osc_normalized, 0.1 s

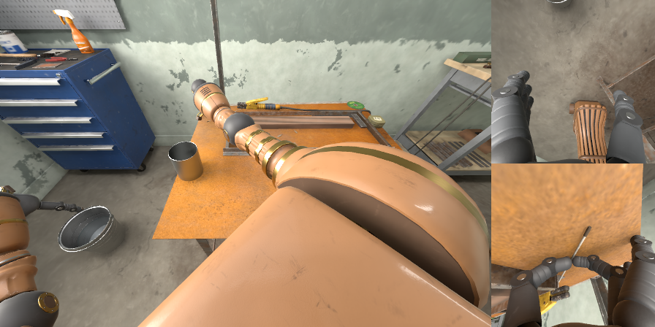R 789 -516 3, 22 -40 -89, 97 21 15, 0, tips 0 -11 128, 23 90 139, 0 6 131, -23 89 140. L 699 237 -6, 0 0 -100, 0 -100 0, 126, tips 0 76 145, 23 -74 147, 0 -74 147, -23 -74 147. Camera 105 -56 513, 47 -48 -74, -71 -70 0

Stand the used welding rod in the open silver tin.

[0.002, 0.010, 0.000, 0.000, 0.000, 0.000, 1.00, 0.000, 0.007, 0.000, 0.000, -0.011, 0.006, 0.000, -0.013, -0.006, 0.000, -0.015, 0.005, 0.000, 0.000, 0.000, 0.000, 0.000, 0.000, -1.00, 0.000, 0.000, 0.000, 0.000, 0.000, 0.000, 0.000, 0.000, 0.000, 0.000, 0.000, 0.000]
